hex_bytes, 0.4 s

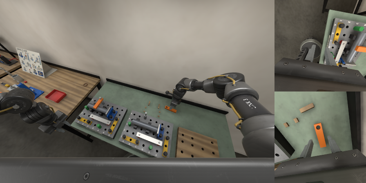R 319 744 429, 0 100 0, 48 0 88, 50. L -449 585 184, 0 100 0, 42 0 91, 32. Base. Head 0 51. Camera 812, 0 78 63, 100 0 0

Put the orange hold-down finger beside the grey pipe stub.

80F8059B2800800800752800800800800800800B5C800800800800800
